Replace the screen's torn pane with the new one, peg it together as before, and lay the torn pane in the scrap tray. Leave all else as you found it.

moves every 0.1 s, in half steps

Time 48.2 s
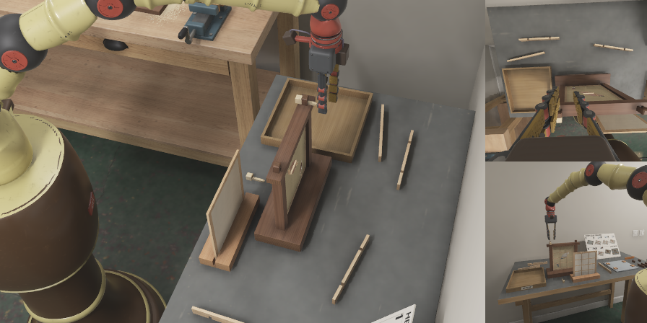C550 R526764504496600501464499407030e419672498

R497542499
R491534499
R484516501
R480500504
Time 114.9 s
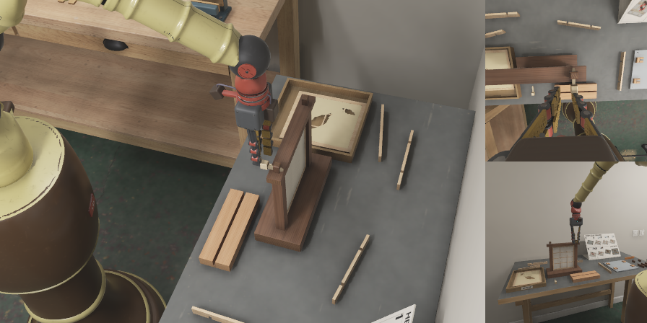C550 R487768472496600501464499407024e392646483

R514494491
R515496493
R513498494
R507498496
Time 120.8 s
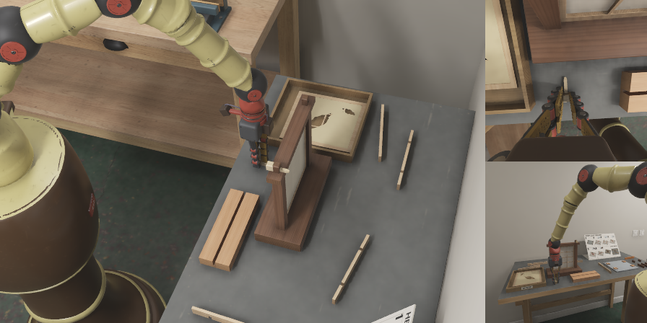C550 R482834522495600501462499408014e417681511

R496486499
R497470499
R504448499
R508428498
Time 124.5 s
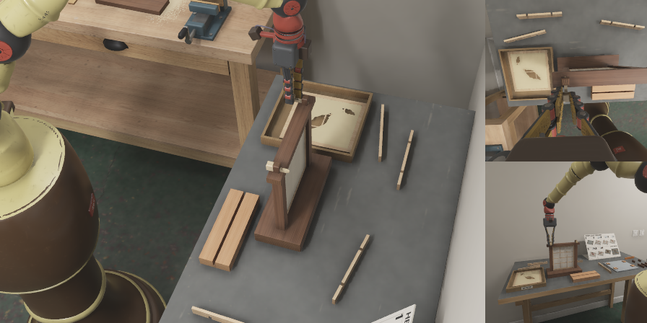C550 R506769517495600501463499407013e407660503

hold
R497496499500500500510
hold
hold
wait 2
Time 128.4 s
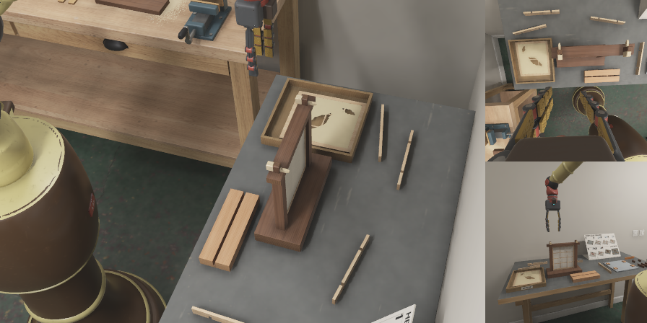C550 R489742520496600500463499407060e386642502

hold
hold
R497496497
hold
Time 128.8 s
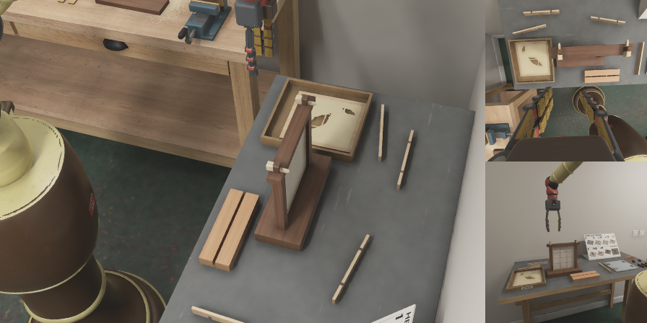C550 R489742520496600500463499407060e386642502

hold
hold
hold
hold
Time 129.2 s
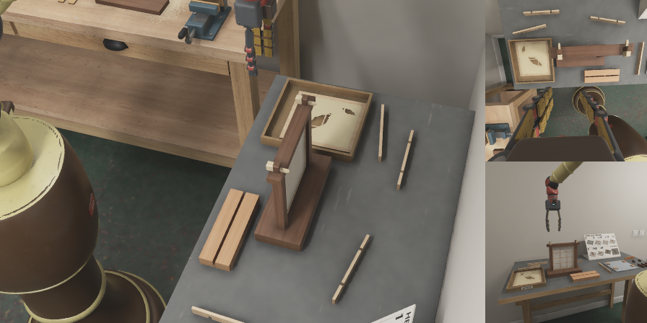C550 R489742519496600500463499407060e386642502

done
